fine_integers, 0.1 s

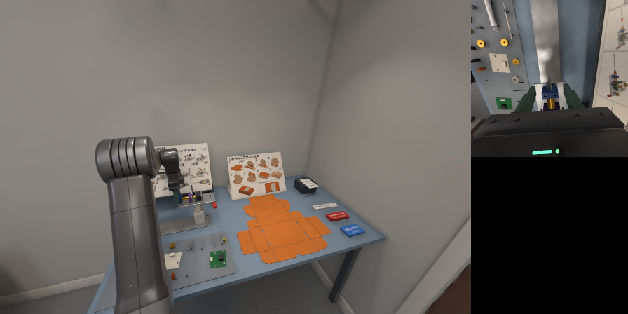R 606 -243 197, 0 0 -100, 91 -41 0, 55. Camera -96 -59 707, 71 -58 -40, -63 -78 0
60569,-24315,19655,26366,17024,-25,5507

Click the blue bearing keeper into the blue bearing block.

60539,-24287,19813,26358,17016,-15,5507
